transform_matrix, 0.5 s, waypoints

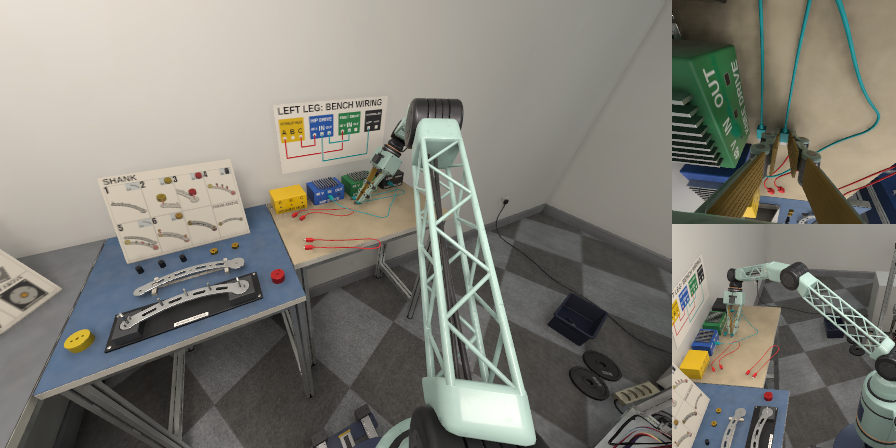R 926 -371 31, 3 55 -84, -100 5 0, 16. Base. Camera 59 173 614, 73 -34 -59, -42 -91 0
matrix: -0.041 -0.999 0.027 0.926 -0.836 0.049 0.546 -0.371 -0.547 0.000 -0.837 0.031; gripper: 0.016
base: 0.000 0.000 0.000

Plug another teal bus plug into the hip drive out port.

matrix: -0.114 -0.991 0.074 0.924 -0.829 0.136 0.542 -0.372 -0.547 0.000 -0.837 0.051; gripper: 0.000
